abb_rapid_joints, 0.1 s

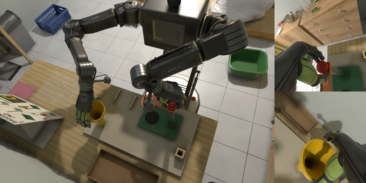R joints 91 49 -87 100 -114 65 -135, 565 -196 147, 1 1 -100, 98 19 1, 96, tips 15 -29 113, 21 122 113, 4 123 114, -13 123 111, -29 119 90. L joints 130 11 -126 84 126 -110 168, 443 147 247, 0 1 -100, 43 -90 -1, 35, tips 15 -22 125, 24 -71 126, 6 -72 126, -10 -40 66, -22 -39 59. Torso joints 380. Base. Camera 777 244 947, -42 -31 -85, -42 90 -12
T_ROB_R: MoveAbsJ [91.4,49.1,-87.3,100.3,-114.2,65.2,-134.6], vmax, fine, tool0;
T_ROB_R: g_MoveTo 96.0;
T_ROB_R: Set_thumb [15.2,-29.0,113.3];
T_ROB_R: Set_index [21.2,122.2,113.5];
T_ROB_R: Set_middle [4.2,122.8,114.5];
T_ROB_R: Set_ring [-12.5,123.3,111.2];
T_ROB_R: Set_little [-28.9,119.1,90.2];
T_ROB_L: MoveAbsJ [130.0,11.2,-126.0,83.6,126.2,-110.4,168.1], vmax, fine, tool0;
T_ROB_L: g_MoveTo 34.8;
T_ROB_L: Set_thumb [15.0,-21.7,124.8];
T_ROB_L: Set_index [23.9,-71.2,125.7];
T_ROB_L: Set_middle [6.2,-71.7,125.7];
T_ROB_L: Set_ring [-10.0,-40.3,66.3];
T_ROB_L: Set_little [-21.7,-39.1,59.3];
Set_torso [379.8];
Set_base [0.0,0.0,0.0];

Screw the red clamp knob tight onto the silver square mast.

T_ROB_R: Set_thumb [15.0,-29.3,113.4];
T_ROB_R: Set_index [21.1,122.0,113.2];
T_ROB_R: Set_middle [4.2,123.0,114.4];
T_ROB_R: Set_ring [-12.6,123.3,111.3];
T_ROB_R: Set_little [-28.9,119.5,90.6];
T_ROB_L: MoveAbsJ [130.0,11.3,-126.0,83.9,126.1,-110.3,168.0], vmax, fine, tool0;
T_ROB_L: g_MoveTo 11.7;
T_ROB_L: Set_thumb [15.1,-33.0,124.8];
T_ROB_L: Set_index [23.8,-62.0,125.6];
T_ROB_L: Set_middle [6.2,-60.0,125.7];
T_ROB_L: Set_ring [-10.0,-40.3,65.6];
T_ROB_L: Set_little [-21.5,-39.1,59.4];
